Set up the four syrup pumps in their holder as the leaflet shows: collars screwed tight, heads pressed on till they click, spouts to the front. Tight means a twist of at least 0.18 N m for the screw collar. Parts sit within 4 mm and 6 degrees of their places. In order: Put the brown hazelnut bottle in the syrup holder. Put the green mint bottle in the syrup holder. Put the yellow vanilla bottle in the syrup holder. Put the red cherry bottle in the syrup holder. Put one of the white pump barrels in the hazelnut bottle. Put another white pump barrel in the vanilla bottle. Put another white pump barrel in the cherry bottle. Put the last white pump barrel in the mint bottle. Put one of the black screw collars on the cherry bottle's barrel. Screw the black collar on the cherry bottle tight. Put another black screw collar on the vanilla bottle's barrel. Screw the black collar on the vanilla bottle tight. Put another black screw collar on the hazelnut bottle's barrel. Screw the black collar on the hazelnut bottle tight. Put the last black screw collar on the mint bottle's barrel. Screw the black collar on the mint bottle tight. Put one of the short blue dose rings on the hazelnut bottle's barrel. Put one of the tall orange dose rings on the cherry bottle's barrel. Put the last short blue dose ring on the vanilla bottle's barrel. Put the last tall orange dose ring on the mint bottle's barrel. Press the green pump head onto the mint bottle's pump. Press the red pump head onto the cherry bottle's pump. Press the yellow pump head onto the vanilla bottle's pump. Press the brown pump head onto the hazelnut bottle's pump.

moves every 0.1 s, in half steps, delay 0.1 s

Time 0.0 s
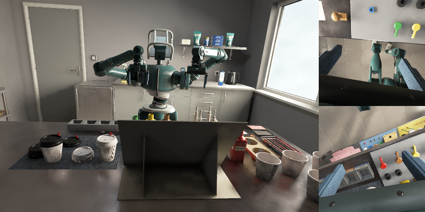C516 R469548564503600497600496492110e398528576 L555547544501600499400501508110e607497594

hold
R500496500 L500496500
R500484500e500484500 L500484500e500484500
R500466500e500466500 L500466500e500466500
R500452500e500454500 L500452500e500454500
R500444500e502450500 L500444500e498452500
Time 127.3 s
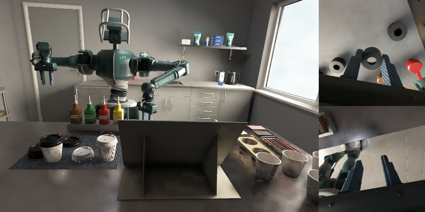C516 R323551538496600503400496493036e285520594 L487600510500600499425501566036e537518554

L478470503500486500500
L465448507500476500500
L455432511500468500500
L447420512500462500500e484462484
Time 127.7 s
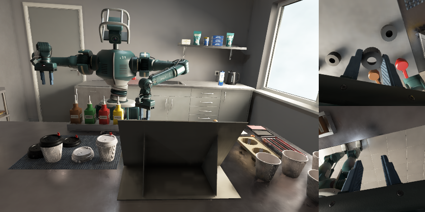C516 R324551538496600503400496493036e285520594 L483594511500600499419501558036e536516553

L443414512502460500500e479458481
L441412513500458500500e473454480
L441414513500458500500
L441412513500456502500
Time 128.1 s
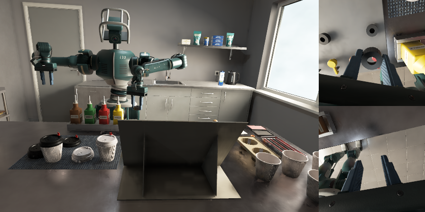C516 R323551538496600503400496493036e285520594 L470577513501600499406501533036e532508549

L439412513502456502500
L436420515502456500500
L430432516500458500500
L421454516500458500500e446458474
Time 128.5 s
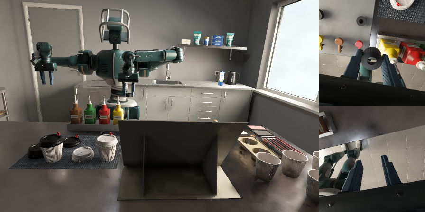C516 R324551538496600503400496493036e285520594 L456559516501600499400501502036e524499545

L414476517500458500500e435464469
L406498520500456500500e424476465
L402514522500458502500e420486465
L404520522500460502500
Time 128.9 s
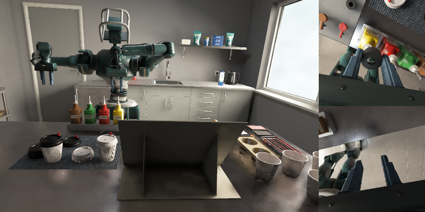C516 R323551538496600503400496493036e285520594 L434553520502600499405501468036e510492538

L414520519500464502500
L431516514500472500500
L453510509500480500500
L477506505
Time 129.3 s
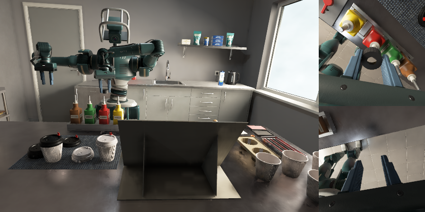C516 R323551538496600503400496493036e285520594 L417557523502600500415501447036e494491533

L492502503498496502500
hold
L502500500500500500500
hold
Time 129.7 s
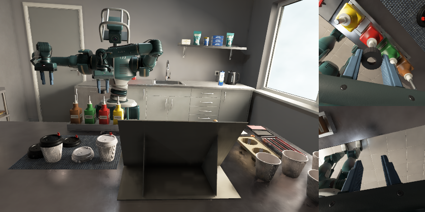C516 R324551538496600503400496493036e285520594 L415557523501600499417500445036e492490532

L500510500
L500520500
L500536500
L500544498
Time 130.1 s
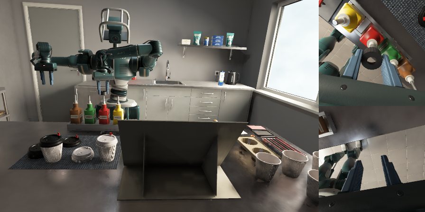C516 R323551538496600503400496493036e285520594 L415559523501600500417501445036e492492532

L500546498
L500542500e495514495
L500536500
L500528500
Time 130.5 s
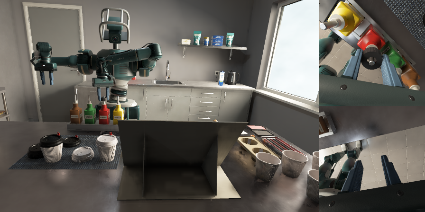C516 R324551538496600503400496493036e285520594 L415570523501600500417501445036e491496530

L500524500
L500520500
L500516500
L500512500
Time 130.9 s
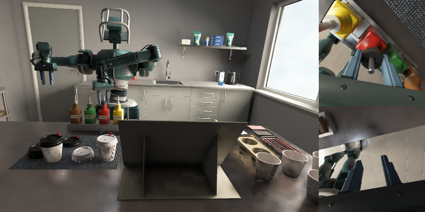C516 R324551538496600503400496493036e285520594 L415574523501600500417501445036e490498529

hold
hold
hold
hold
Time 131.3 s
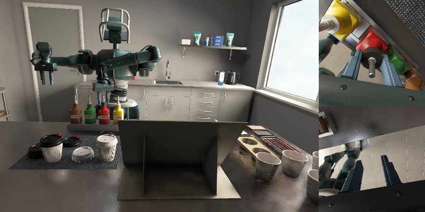C516 R324551538496600503400496493036e285520594 L415575523501600500417501445036e490499529

L500500500500546500500
L500500500500592500500e506508499
L502502500500612500500
L500502500498614500500
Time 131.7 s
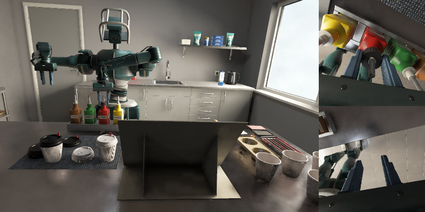C516 R324551538496600503400496493036e285520594 L417575524501600500401501483036e490500529

L500500498498614500500
L500500498500616500500e502510498
L500500500500616500500
L500502500500614500500
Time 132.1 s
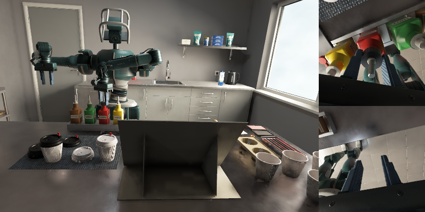C516 R324551538496600503400496493036e285520594 L420575524500600499420500561036e491503528

L500500500500614500500e500512498
L500500500500614500500
L500500500500614500500
L500500500498616500500e502508500
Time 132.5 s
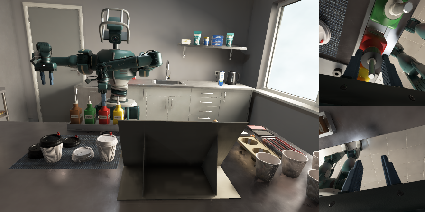C516 R323551538496600503400496493036e285520594 L423575522499600500490500599036e492506528

L500500500498616500500
L500500498498614500500
L500500498500614498500e498506498
L500500498498616500500
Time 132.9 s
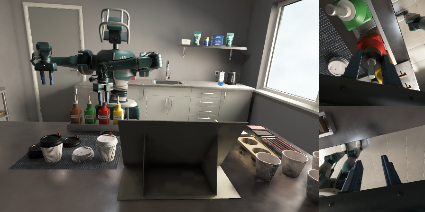C516 R324551538496600503400496493036e285520594 L423576518499600500566501575036e493508528

L500502500498616500500
L500502500498614500500e502506500
L500500500500614500500
L500500500500616500500
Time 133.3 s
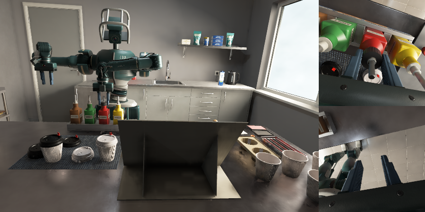C516 R324551538496600503400496493036e285520594 L420576516499600501600501503036e493510528

L500500500500616500500e502506500
L500500500500614500500
L498500500500614500500
L500500500500608500500e500502500
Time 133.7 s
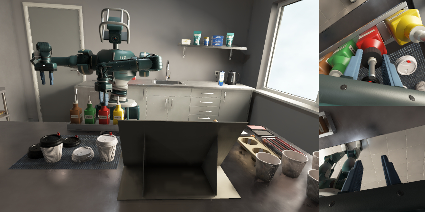C516 R323551538496600503400496493036e285520594 L417576516500600501570501429036e493511527

L500500500500570500500
hold
L500500500500504500500
hold
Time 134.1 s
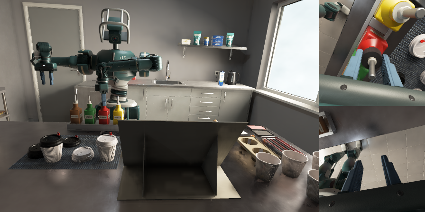C516 R323551538496600503400496493036e285520594 L415576517501600501536501407036e493512527

L500500500500502500515
L500500500500500500511
L500500500500500500500
hold
L500500500500494500500
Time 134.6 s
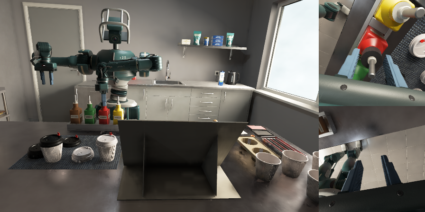C516 R323551538496600503400496493036e285520594 L415576517501600501535501406047e493512527

L500500500500456500500
L500500500500414500500
L500500500500392500500e498492500
L500500500500388500500
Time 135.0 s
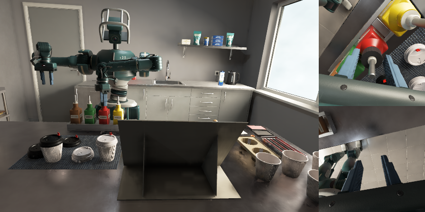C516 R323551538496600503400496493036e285520594 L416576517501600501553501416047e493512527

L498500500500386500500
L500500500500386500500e496492501
L500500498500388500500
L500500498500388500500
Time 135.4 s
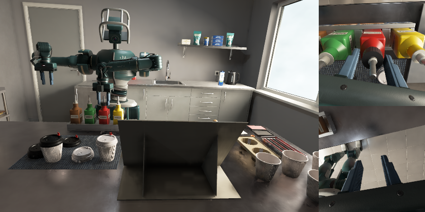C516 R324551538496600503400496493036e285520594 L419576516499600501600501490047e493510528

L500500500500388500500e498494500
L500500500500388500500
L500500500500388500500e500484502
L502500500500386500500
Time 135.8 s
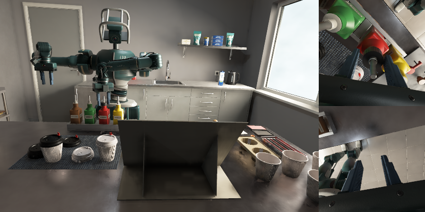C516 R324551538496600503400496493036e285520594 L422576517499600500582501557047e492509528

L502500500500388500500
L500500500500388500500
L500500500500388500500e494488501
L500500500500386500500
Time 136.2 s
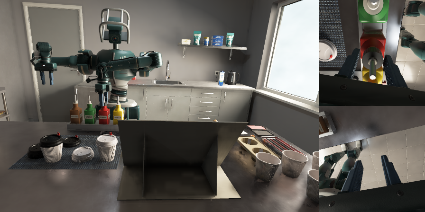C516 R323551538496600503400496493036e285520594 L423576521499600499516501599047e492507528

L500500500500386500500
L500500502500388500500e498486502
L500500500500388500500
L500500500500388500500
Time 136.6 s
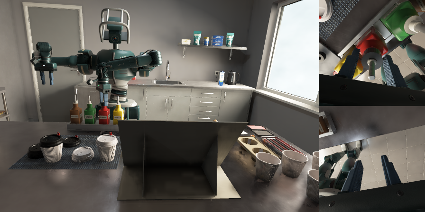C516 R324551538496600503400496493036e285520594 L421576524500600498432501573047e491504528

L500498500500388500500e498488502
L500500500500388502500
L500500500500386502500e496484503
L500500500500386500500
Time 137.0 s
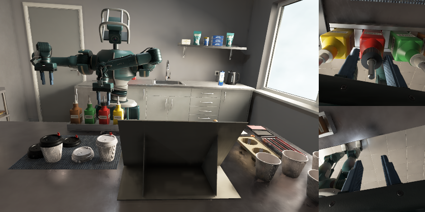C516 R324551538496600503400496493036e285520594 L417576524501600499400501501047e491502529

L498500500500388500500
L498502502500388500500e494486503
L500500500500388500500
L502498500500394500500e495480505
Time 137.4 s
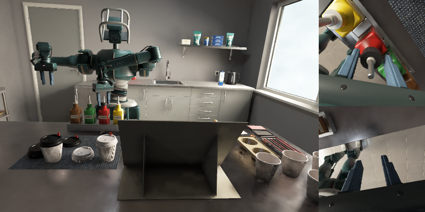C516 R323551538496600503400496493036e285520594 L415576522501600500423501436047e490499529

L500500500500432500500
L500500500500474500500
hold
L500500500500500500460
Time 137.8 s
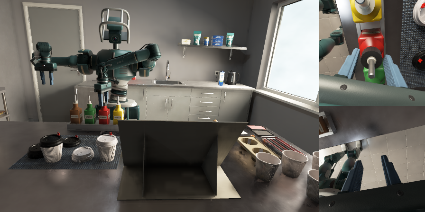C516 R323551538496600503400496493036e285520594 L414576520501600500473501404047e489496530

L500500500500500500460
L500500500500500500460
L500500500500500500464
L500500500500508500500
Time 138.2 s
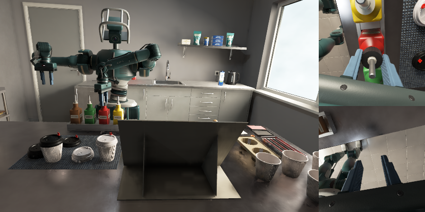C516 R323551538496600503400496493036e285520594 L414576520501600501473501404036e489496530

L500500500500546500500
L500500500500586500500
L500500500500608500500e506514497
L500500500500612500500
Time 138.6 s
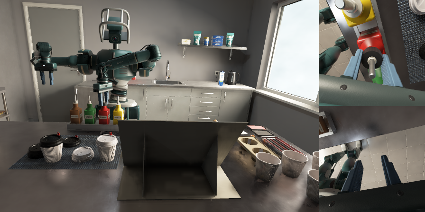C516 R323551538496600503400496493036e285520594 L414576521502600500445501416036e490498529

L500500498500614500500
L500500498500614500500e506514497
L502500498500614500500
L500500500500614500500
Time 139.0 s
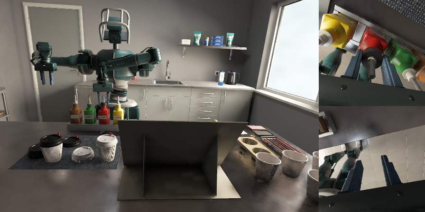C516 R323551538496600503400496493036e285520594 L416576524501600500404501472036e491502529

L500502500500614500500e506510499
L500502500500612500500
L500500498500612500500
L500500498500614500500e500510498
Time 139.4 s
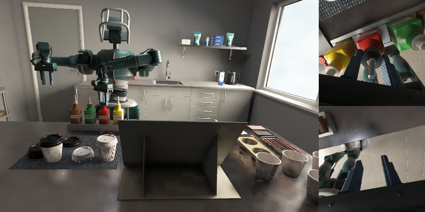C516 R323551538496600503400496493036e285520594 L420576524500600499419500559035e491504528

L500500500498614500500
L500500500498614500500
L500500498498614500500e504508499
L500500498500614500500
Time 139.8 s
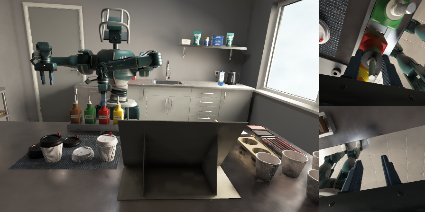C516 R323551538496600503400496493036e285520594 L422576522499600499477500597035e492507528

L500500498498614500500
L500500500498612500500e502506500
L500500500498614500500
L500500500500614500500
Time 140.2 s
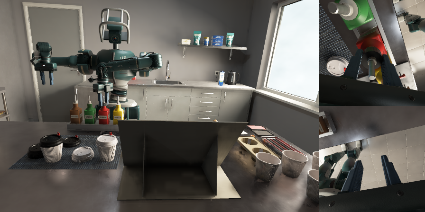C516 R324551538496600503400496493036e285520594 L423576518499600500563501578035e492509528

L500502500500614500500e504508499
L500502500500612500500
L500500500498614500500e500500500
L500500500500614500500
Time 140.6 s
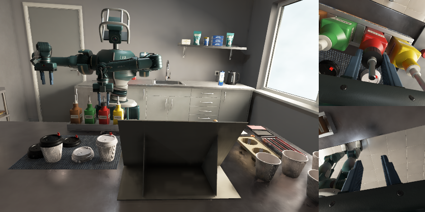C516 R324551538496600503400496493036e285520594 L421576516499600501598500517035e493510528

L500500500500614500500
L500500500500614500500e502506500
L500500500500614502500
L500500500500606500500
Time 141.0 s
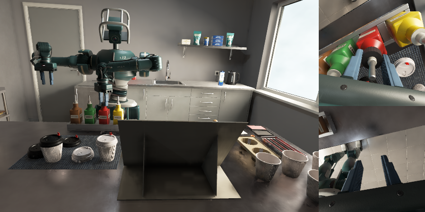C516 R323551538496600503400496493036e285520594 L417576516500600501574501433035e493512527

L500500500500568500500
hold
L500500498500504500500
hold
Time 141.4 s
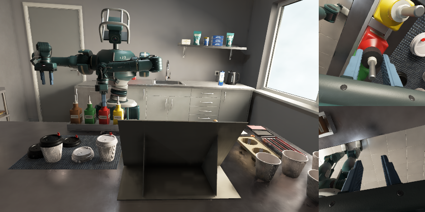C516 R323551538496600503400496493036e285520594 L415577517501600501532501405035e493513527

hold
L500500500498500500514
L500500500498500500512
hold
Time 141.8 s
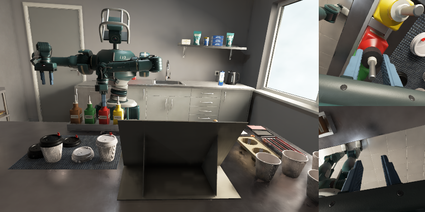C516 R323551538496600503400496493036e285520594 L415577517501600501532501405035e493513527

hold
L500500500500494500500
L500500500500456500500e498492500
L500500500500414500500
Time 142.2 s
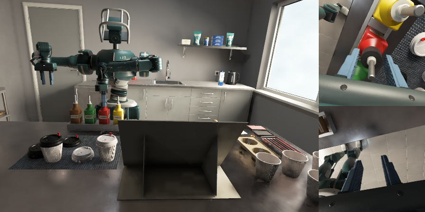C516 R323551538496600503400496493036e285520594 L415577517501600501533500406047e493513527

L500500500500390500500
L500500500500386500500e498494500
L500500500500386500500
L498500500500386500500e498490500
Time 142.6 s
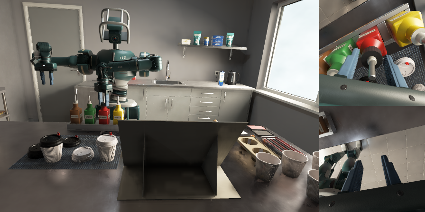C516 R323551538496600503400496493036e285520594 L417577516500600501580500441047e493511527

L500500500500386500500
L500498500500386500500
L500500500500386500500e502488502
L500500500500386500500
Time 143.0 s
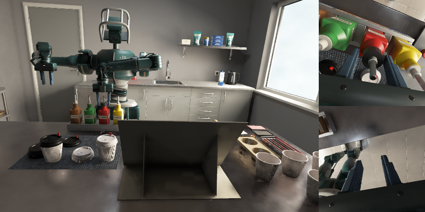C516 R323551538496600503400496493036e285520594 L421576516499600501598500518047e492510527

L500500500500388500500
L500500500500388500500
L500500500500386500500e496492501
L500500500500386500500
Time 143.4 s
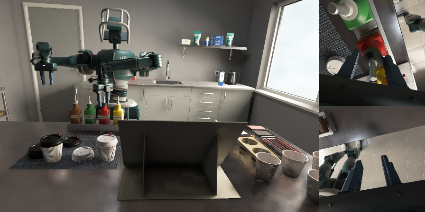C516 R323551538496600503400496493036e285520594 L423576519499600500546501589047e492509528

L500500500500386500500e500486502
L500500500500386500500
L500500500500386500500
L500500500500386500500e500486502
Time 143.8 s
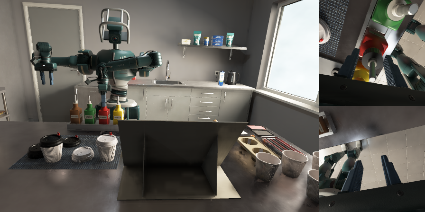C516 R324551538496600503400496493036e285520594 L422577523499600499467501594047e492506528

L500500500500386500500
L500500500500388500500
L500500500500388500500e498488502
L500500500500386500500
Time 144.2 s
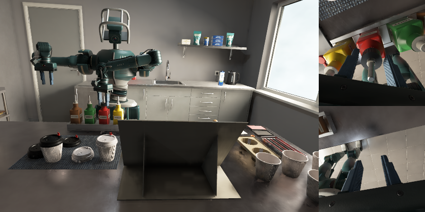C516 R323551538496600503400496493036e285520594 L419577524501600499409501541047e491504528

L500500500500386500500
L500500502500386500500e496486503
L500500500500386500500
L500500500500386500500
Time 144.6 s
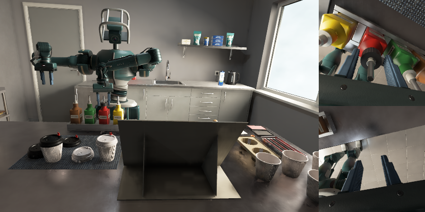C516 R324551538496600503400496493036e285520594 L416577523501600500408501461047e490501529

L500500500500388500500e494484503
L500500500500394500500
L500498500498432500500
L500500500500472500500
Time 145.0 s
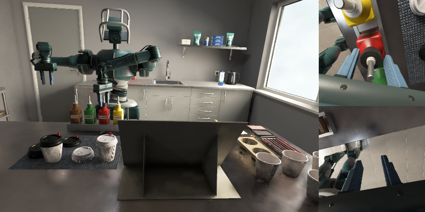C516 R324551538496600503400496493036e285520594 L414576520502600501463501407047e489498529

hold
L500500500500500500460
L500500500500502500460
L500500500500502500460
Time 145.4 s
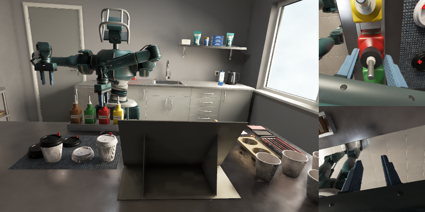C516 R324551538496600503400496493036e285520594 L414576520501600501475501403045e489498529

L500500500500500500464
L500500500500508500500
L500500500500546500500
L500500500500586500500e506506499
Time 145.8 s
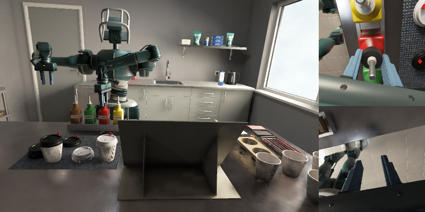C516 R323551538496600503400496493036e285520594 L414576520502600501473501404036e489498529

L500500500500608500500
L500502500500612500500
L500502500500614500500e506516497
L500502500500614500500
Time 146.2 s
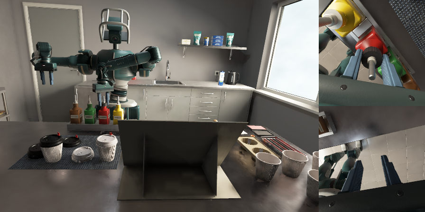C516 R323551538496600503400496493036e285520594 L415576522501600500424501435036e490501529

L500502498500614500500
L500500498500614500500e502512498
L500502498500614500500
L500502500500614500500
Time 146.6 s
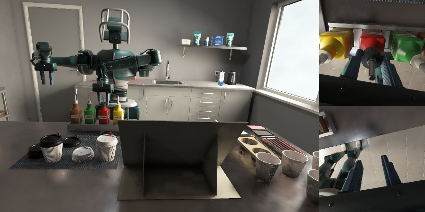C516 R324551538496600503400496493036e285520594 L418577524500600499402501521036e491504528

L500502500498614500500e504506499
L500502500498614500500
L500502498500614500500
L500502498500612500500
